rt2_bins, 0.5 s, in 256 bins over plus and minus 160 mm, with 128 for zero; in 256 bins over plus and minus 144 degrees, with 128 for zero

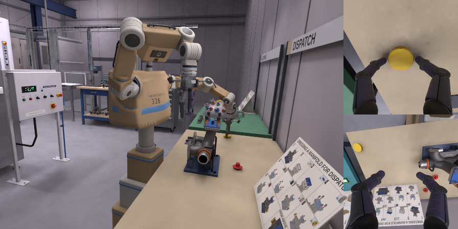R 376 -318 354, -1 0 -100, 0 100 0, 73, tips 0 -45 146, 0 44 147. L 438 533 21, 0 0 -100, 0 -100 0, 65, tips 0 41 146, 0 -41 146. Base. Camera 640 -1095 523, -38 90 -22, 92 40 4

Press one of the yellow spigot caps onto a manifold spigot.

0 128 128 128 128 128 128 108 128 128 128 128 128 128 128 128 126 128 128 128 178 128 110 125 128 152 123 128 128 128
